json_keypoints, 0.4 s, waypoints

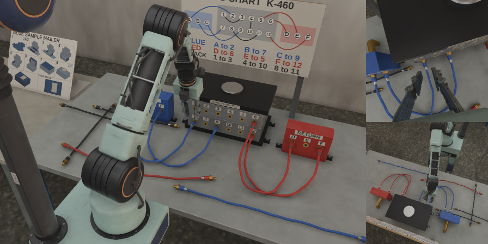R 623 25 974, 25 -1 -97, -4 -100 0, 31. Base. Camera -428 -351 1782, 74 29 -61, 37 -93 0
{"arm": {"points": [593.1, 26.2, 1090.3, 624.2, 50.6, 974.2, 622.4, -0.1, 974.1]}, "base": [0.0, 0.0, 0.000]}

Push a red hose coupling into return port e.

{"arm": {"points": [517.8, -10.2, 1101.6, 556.9, -4.3, 985.5, 531.1, -48.0, 985.7]}}
